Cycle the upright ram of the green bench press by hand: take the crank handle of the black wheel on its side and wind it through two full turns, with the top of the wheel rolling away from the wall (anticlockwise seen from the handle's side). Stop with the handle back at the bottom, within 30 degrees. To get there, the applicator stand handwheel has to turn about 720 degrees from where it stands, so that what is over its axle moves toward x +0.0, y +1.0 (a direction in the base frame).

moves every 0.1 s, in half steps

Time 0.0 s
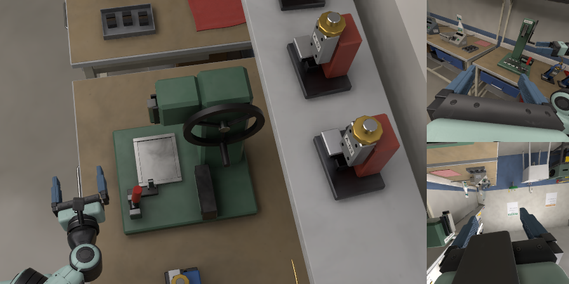C565 R429813377478524595403508475094e394787265 L332813379582520554555498417094e279784275

hold
R509502502500502494500
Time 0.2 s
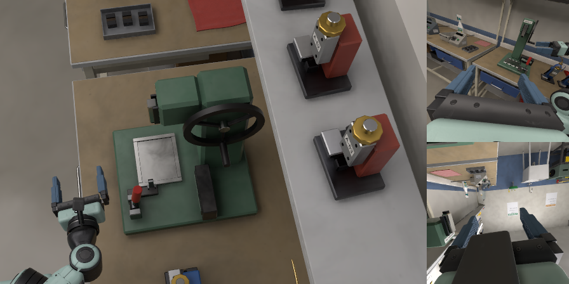C565 R429813377478524595403509475094e394787265 L332813379582520554555498417094e279784275

R523504504499504489500
R544510506498508477500
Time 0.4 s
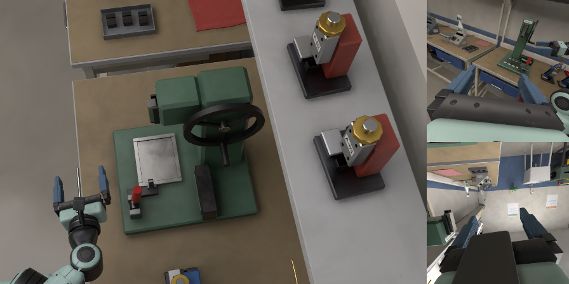C565 R431814378480525595404512477094e395787265 L332813379582520554555498417094e279784275

R562512508498510469500
R576516510496512462500
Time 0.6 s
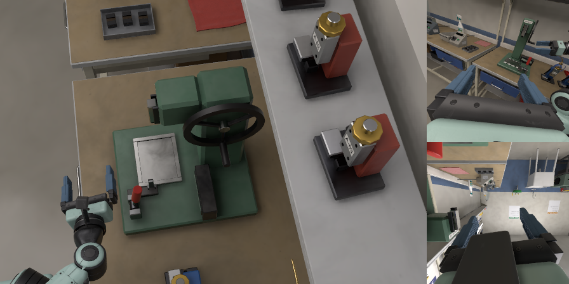C565 R435814378484527595404519479094e396786267 L332813379582520554555498417094e279784275

R583518510495514456500
R589518510495516456500
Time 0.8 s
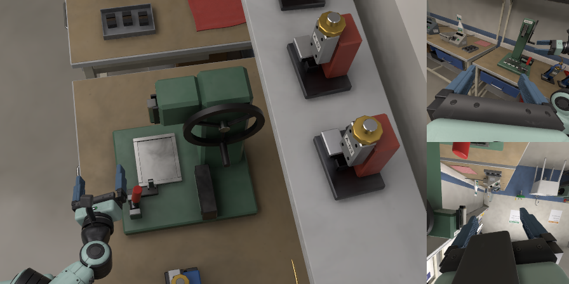C565 R444816379493530595407533483094e398785268 L332813379582520554555498417094e279784275

R589518510496516455500
R590516508496516455500
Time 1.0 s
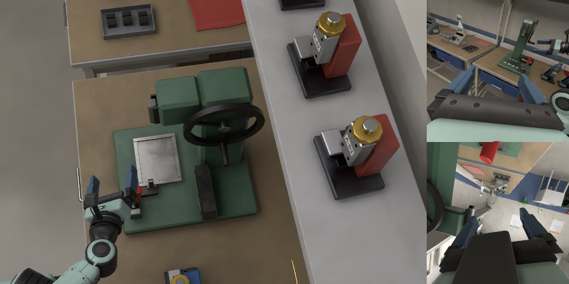C565 R451818380501531595412545487094e401784269 L332813379582520554555498417094e279784275

R590516508495516454500
R590516508495516454500
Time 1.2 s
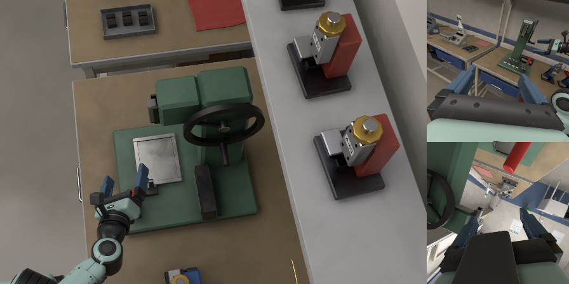C565 R459819381510531594418556490094e405784269 L332813379582520554555498417094e279784275

R590516508495516454500
R590516508496516455500
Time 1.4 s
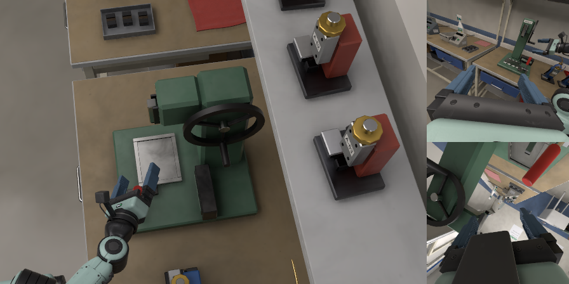C565 R465820382516531594424564492094e411785269 L332813379582520554555498417094e279784275

R590516508496516455500
R589514510496516455500
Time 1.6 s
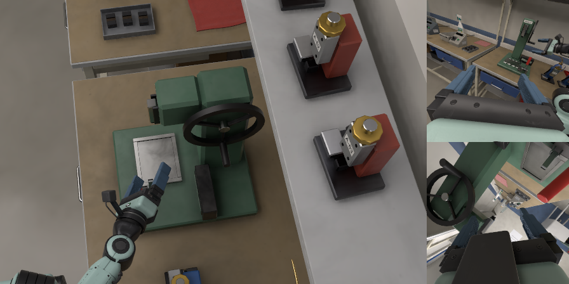C565 R474822383526528592435576495094e418788267 L332813379582520554555498417094e279784275

R589514510494516455500
R589512513495516456500
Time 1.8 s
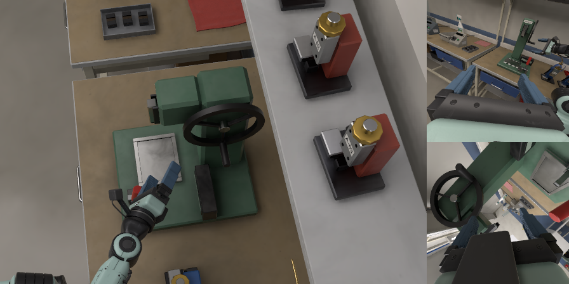C565 R482823384534526591446584496094e428794264 L332813379582520554555498417094e279784275

R589512513496516455500
R586510516496516455500
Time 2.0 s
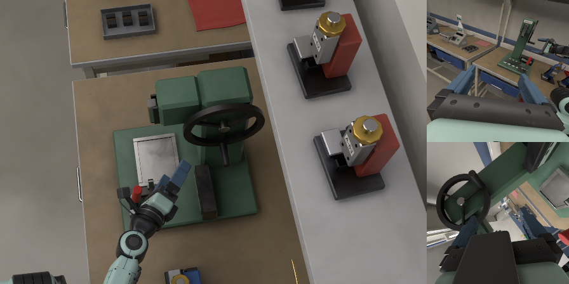C565 R489824385541521589457590498094e438801263 L332813379582520554555498417094e279784275

R588510517496516455500
R582508520495516456500
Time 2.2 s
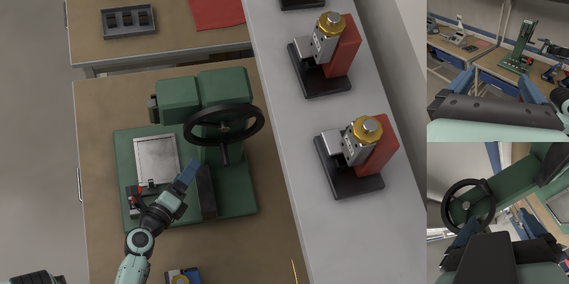C565 R496825387547517587469595498094e447808264 L332813379582520554555498417094e279784275

R574506521497514458500
R563504519497512466500
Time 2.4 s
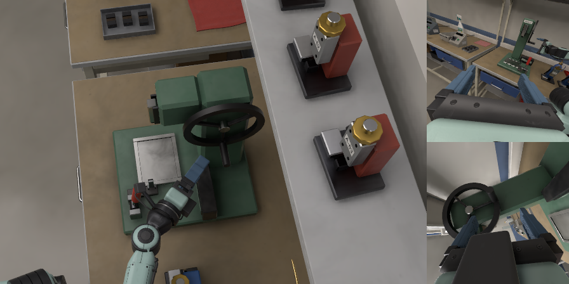C565 R503825389552511585481598498094e454813266 L332813379582520554555498417094e279784275

R548504515499510473500
R533502510499506483500
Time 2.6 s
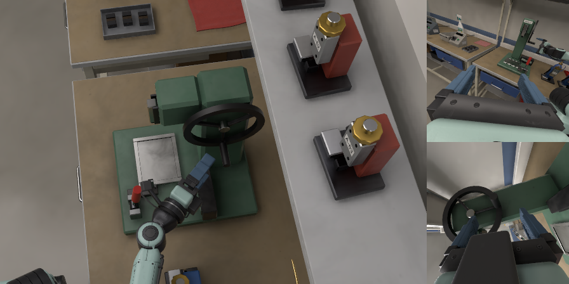C565 R507826390555508583489599498094e458817268 L332813379582520554555498417094e279784275

hold
hold
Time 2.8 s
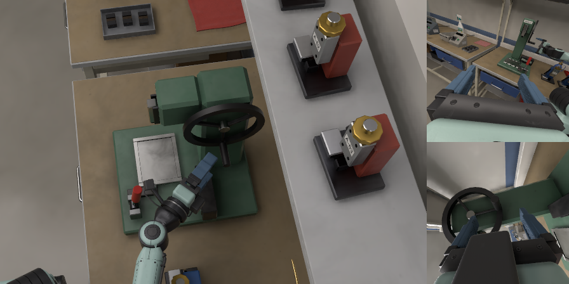C565 R508826391556507583491600498094e460818269 L332813379582520554555498417094e279784275

hold
R503500503500500500472
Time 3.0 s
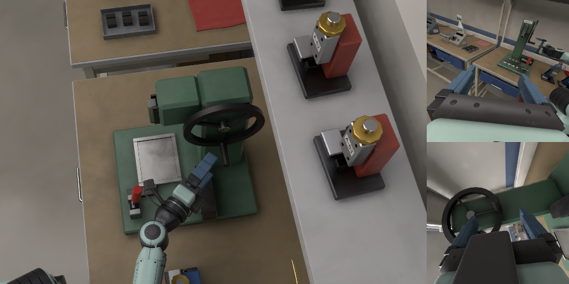C565 R508826391556507583491600498094e460818269 L332813379582520554555498417094e279784275

R515500516
R532502533501502498468
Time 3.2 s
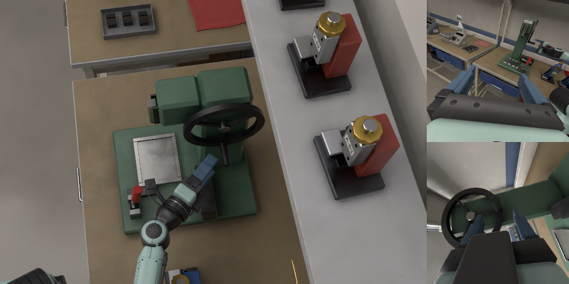C565 R509826391556507583491600498066e460818270 L332813379582520554555498417094e279784275

R552504547
R564504552501502498490
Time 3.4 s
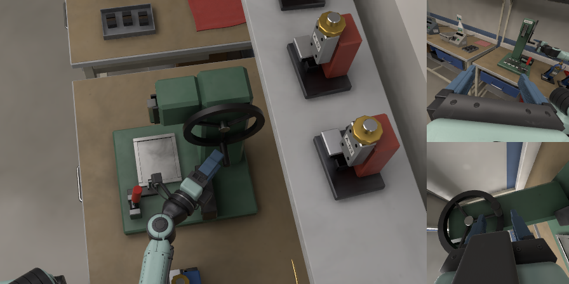C565 R514826396557506582492600499046e464819274 L332813379582520554555498417094e279784275

R565504545
R558504534
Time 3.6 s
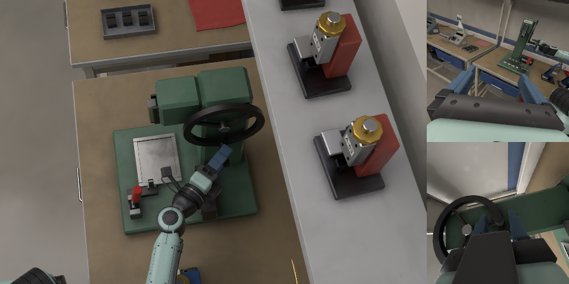C565 R519826400557506582492600499046e467820278 L332813379582520554555498417094e279784275

R544504522
R534502513
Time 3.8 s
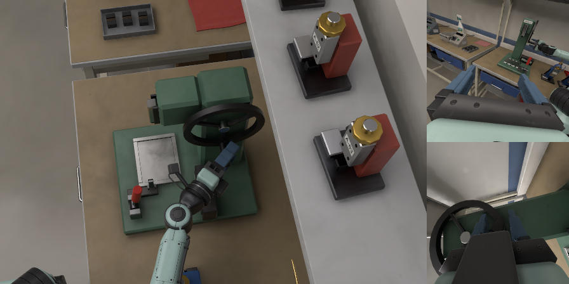C565 R523827402557505582492600499046e469821282 L332813379582520554555498417094e279784275

R520500507
R512500505
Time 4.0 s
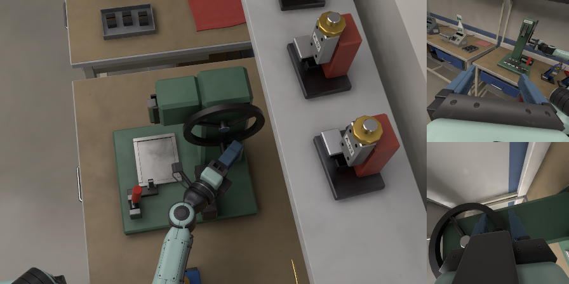C565 R525827403557505582492600499046e469821283 L332813379582520554555498417094e279784275

hold
hold
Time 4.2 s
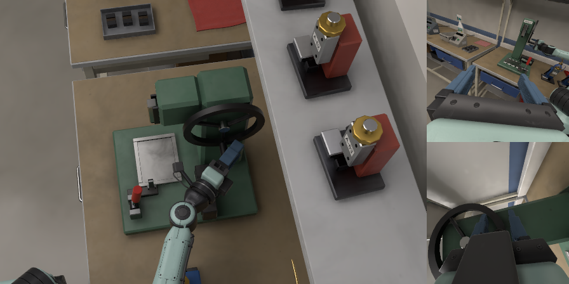C565 R525827403557506582492600499046e470821283 L332813379582520554555498417094e279784275

hold
R501500498500500500475
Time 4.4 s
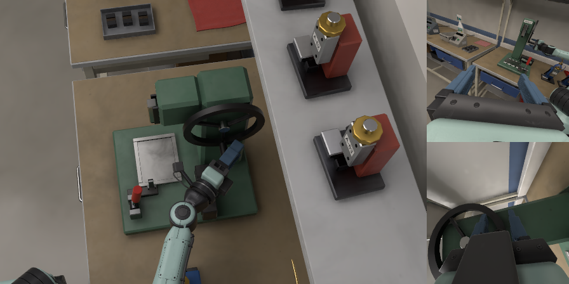C565 R525827403557506582492600499045e470821283 L332813379582520554555498417094e279784275

hold
hold
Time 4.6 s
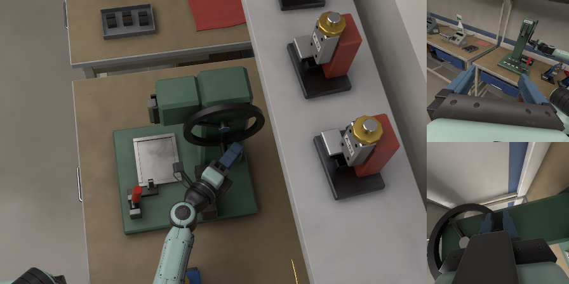C565 R525827403557506582492600499024e470821283 L332813379582520554555498417094e279784275

hold
hold
R501498498500502500497
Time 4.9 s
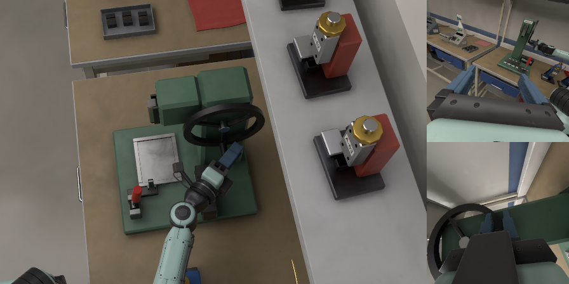C565 R525827403557505582492600499024e470821283 L332813379582520554555498417094e279784275

hold
hold
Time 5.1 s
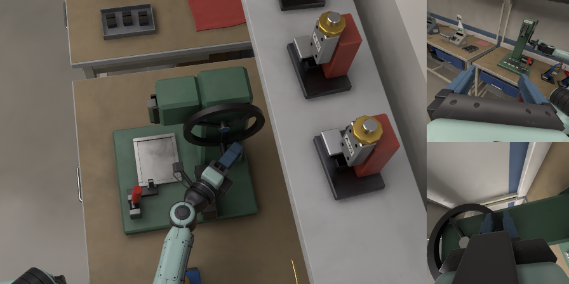C565 R525827403557505582493600499024e470822283 L332813379582520554555498417094e279784275

hold
R519498503500500503508
R540496505
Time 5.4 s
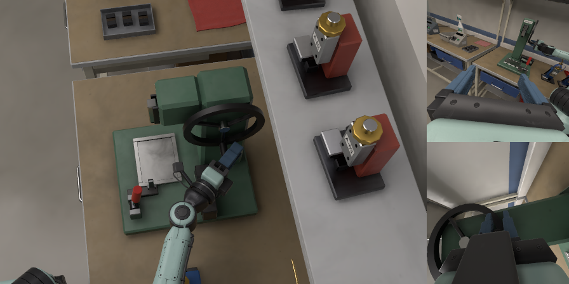C565 R526827403557505582493600499025e470822283 L332813379582520554555498417094e279784275

R567488510
R582474512
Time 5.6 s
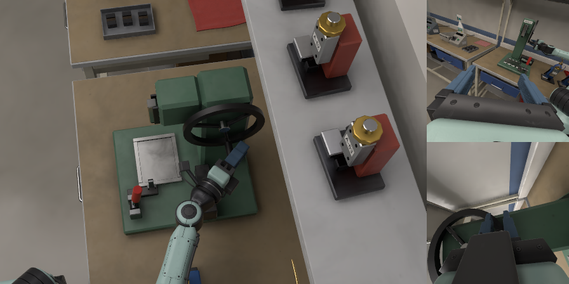C565 R531827404557505582492600499025e471822286 L332813379582520554555498417094e279784275

R586452513499500502508
R582432512
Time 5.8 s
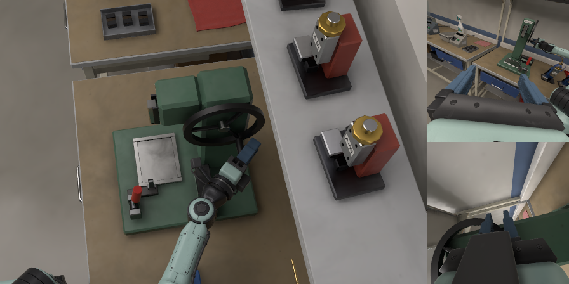C565 R538824405557506582492600499025e471819290 L332813379582520554555498417094e279784275

R567410510
R547394506
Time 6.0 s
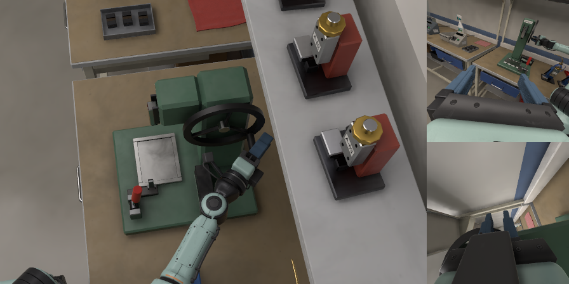C565 R545817407557506582492600499025e470813296 L332813379582520554555498417094e279784275

R523382501
R497378497
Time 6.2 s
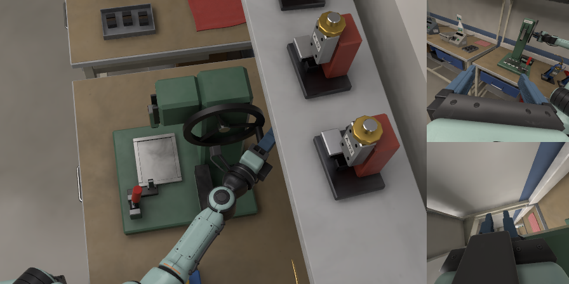C565 R548808407557506582492600499024e466806301 L332813379582520554555498417094e279784275

R470380492500500500508
R448390490500500500508
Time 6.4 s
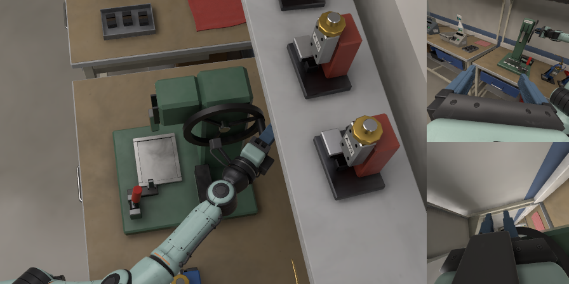C565 R547800407557506582492600499025e460798305 L332813379582520554555498417094e279784275

R429408487
R412426486
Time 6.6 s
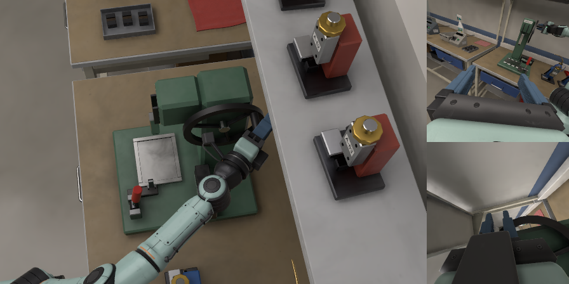C565 R543791406557506582492600499024e454791305 L332813379582520554555498417094e279784275

R400450485
R391470483
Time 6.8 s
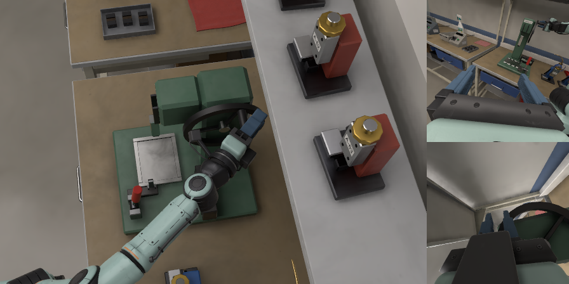C565 R533784404557506582492600499025e447787302 L332813379582520554555498417094e279784275

R385494484
R385516484500500500508
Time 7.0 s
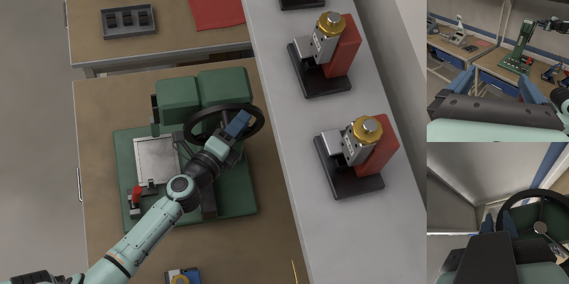C565 R526783403557506582492600499025e442784297 L332813379582520554555498417094e279784275

R390540485500498500508
R398560487
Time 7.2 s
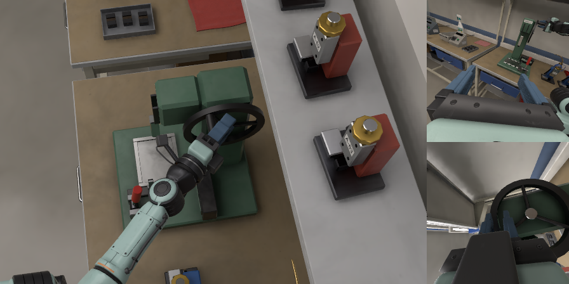C565 R516786401558505581492600499025e439785290 L332813379582520554555498417094e279784275

R416582491499498502500
R436598492499500502508
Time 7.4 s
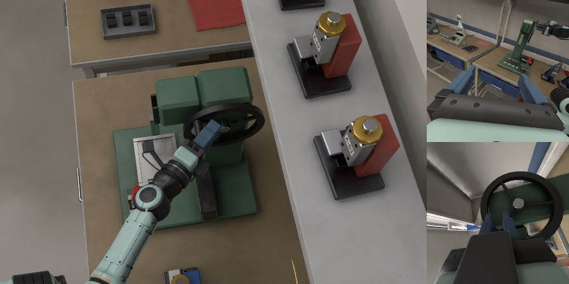C565 R508792399557505582493600500025e441788285 L332813379582520554555498417094e279784275

R460612497499500502508
R486618501
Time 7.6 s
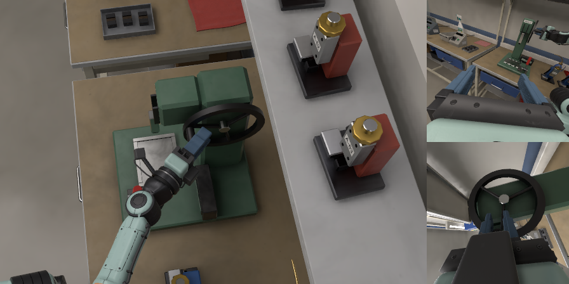C565 R504801399558505581492600499025e445792281 L332813379582520554555498417094e279784275

R516620506499498502500
R542614509e586588497
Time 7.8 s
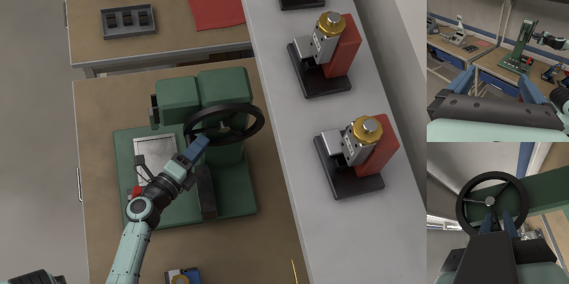C565 R504810399558505582492600499025e451798279 L332813379582520554555498417094e279784275

R563602512
R582586515
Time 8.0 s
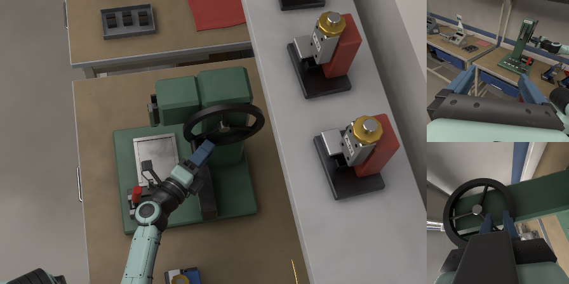C565 R509819400557505582492600499024e458806279 L332813379582520554555498417094e279784275

R598564518500500500508
R609542520499500502508
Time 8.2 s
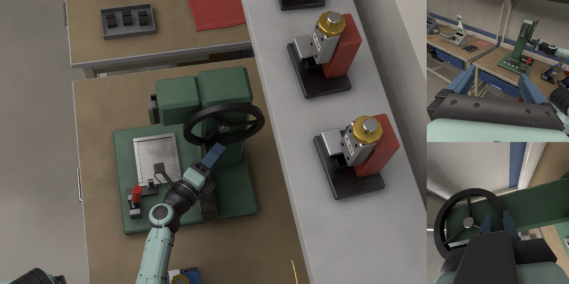C565 R516825401557505582492600499026e464813281 L332813379582520554555498417094e279784275

R615516519
R613490518
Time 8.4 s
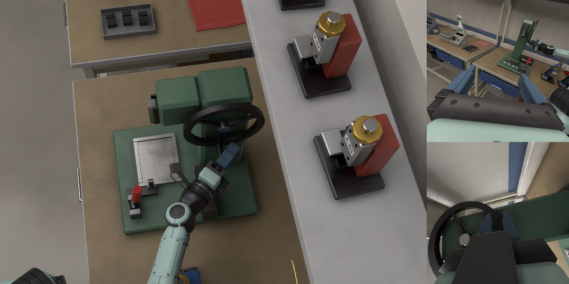C565 R526827403557506582492600499024e468816285 L332813379582520554555498417094e279784275

R606462517
R599440513
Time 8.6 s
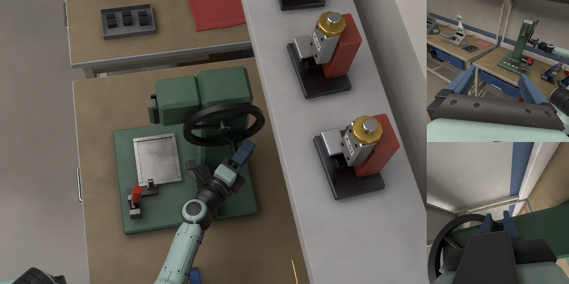C565 R535825405557506582492600499025e470817289 L332813379582520554555498417094e279784275

R580416511
R562398508
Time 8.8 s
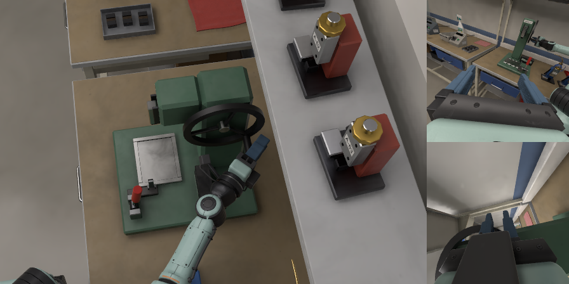C565 R543820406557506582492600499025e470814294 L332813379582520554555498417094e279784275

R537384503
R511376499
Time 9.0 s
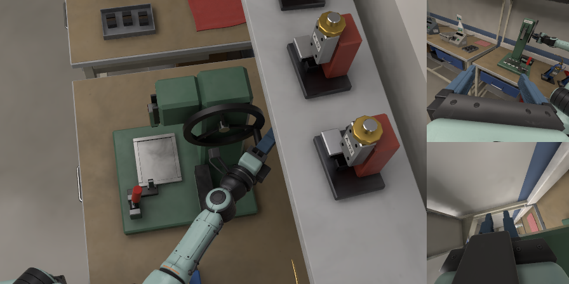C565 R547813407557506582492600499025e468808300 L332813379582520554555498417094e279784275

R483378496
R460384492
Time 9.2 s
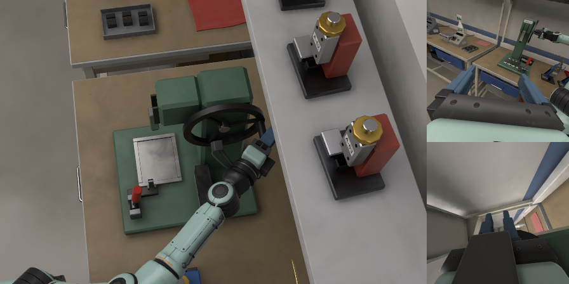C565 R548801407557505582492600499025e463801304 L332813379582520554555498417094e279784275

R437396488
R421412485
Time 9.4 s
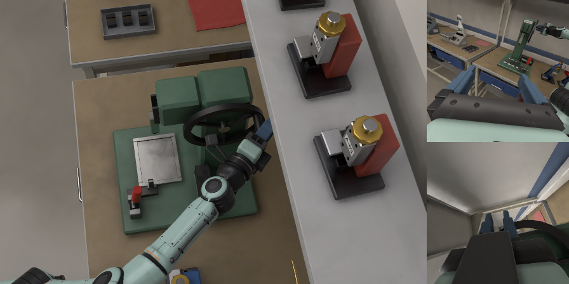C565 R543791406557505582492600499024e457794304 L332813379582520554555498417094e279784275

R405434485
R395458484
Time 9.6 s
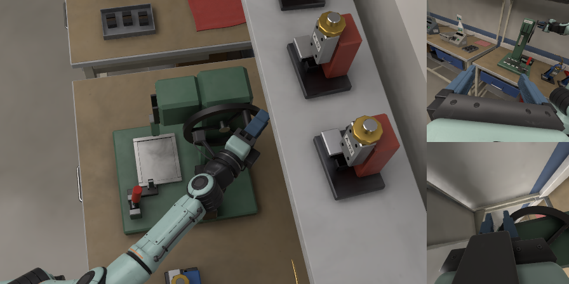C565 R536785404557505582493600499025e450789302 L332813379582520554555498417094e279784275

R388480483
R384502482
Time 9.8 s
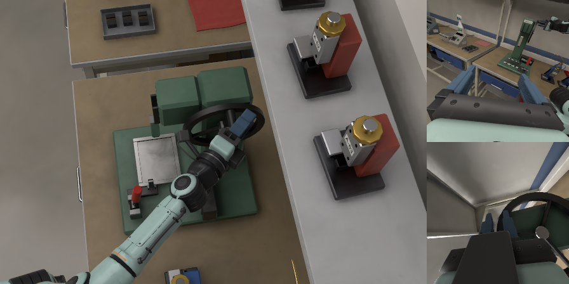C565 R527783403557506582492600499024e444785299 L332813379582520554555498417094e279784275

R387528485
R394548486
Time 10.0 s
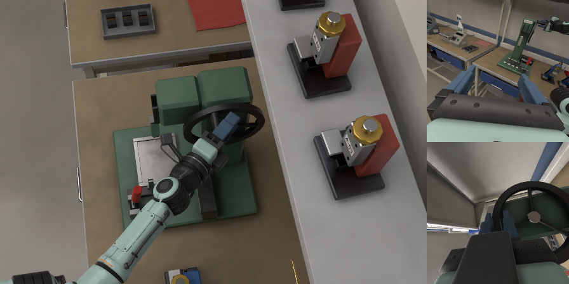C565 R520784402558505582492600499025e439784293 L332813379582520554555498417094e279784275

R407572489
R424588490
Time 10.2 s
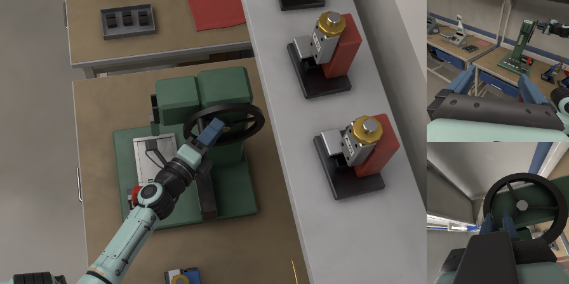C565 R510790400557505582492600499025e438785287 L332813379582520554555498417094e279784275

R449604496
R470618498
